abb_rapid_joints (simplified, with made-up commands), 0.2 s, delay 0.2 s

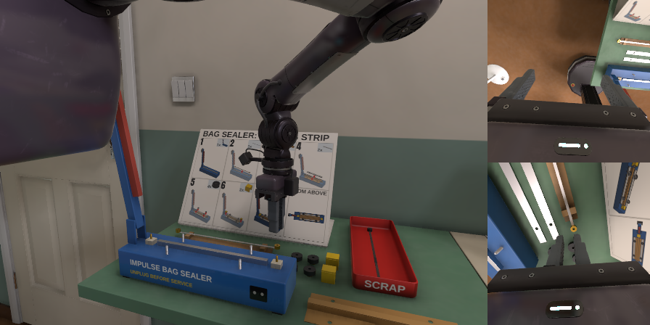R joints 93 35 -116 88 -66 3 66, 511 -195 75, -1 0 -100, 98 -22 -1, 16. L joints 140 44 -132 97 -83 33 132, 494 289 347, 0 0 -100, 0 -100 0, 110. Torso joints 776. Base. Camera -130 -349 341, 92 33 -18, 34 -94 0
T_ROB_R: MoveAbsJ [92.5,34.9,-116.3,87.5,-65.5,3.1,65.6], v10, fine, tool0;
T_ROB_R: g_MoveTo 15.7;
T_ROB_L: MoveAbsJ [139.6,43.7,-131.9,96.8,-82.5,32.7,132.4], v10, fine, tool0;
T_ROB_L: g_MoveTo 110.0;
Set_torso [775.7];
Set_base [0.0,0.0,0.0];

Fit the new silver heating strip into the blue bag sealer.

T_ROB_R: MoveAbsJ [89.4,24.9,-116.2,81.2,-63.9,2.9,59.7], v200, fine, tool0;
T_ROB_L: MoveAbsJ [138.9,44.1,-132.0,97.4,-81.8,32.0,132.9], v30, fine, tool0;
Set_torso [782.5];
Set_base [0.2,-0.1,0.0];
